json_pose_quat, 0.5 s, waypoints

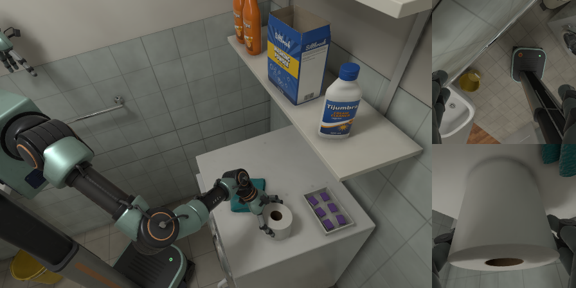R 346 -698 70, 6 -57 -82, 100 10 0, 95, tips 0 -57 146, 12 55 147, -12 55 147. L 314 325 547, 0 0 -100, 0 -100 0, 126, tips 0 75 145, 12 -74 147, -12 -74 147. Camera -61 -830 954, 54 42 -73, 47 -87 -16
{"right": {"position": [0.346, -0.698, 0.070], "rotation": [0.223, 0.640, 0.707, -0.203], "gripper": 0.095, "thumb": [0.000, -0.057, 0.146], "index": [0.012, 0.055, 0.147], "middle": [-0.012, 0.055, 0.147]}, "left": {"position": [0.314, 0.325, 0.547], "rotation": [0.000, -1.000, 0.000, 0.001], "gripper": 0.126, "thumb": [0.000, 0.075, 0.145], "index": [0.012, -0.074, 0.147], "middle": [-0.012, -0.074, 0.147]}}

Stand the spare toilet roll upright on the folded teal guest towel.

{"right": {"position": [0.346, -0.701, 0.088], "gripper": 0.078, "thumb": [0.000, -0.045, 0.147], "index": [0.012, 0.042, 0.147], "middle": [-0.012, 0.043, 0.147]}, "left": {"position": [0.314, 0.326, 0.547], "rotation": [0.000, -1.000, 0.000, 0.000]}}
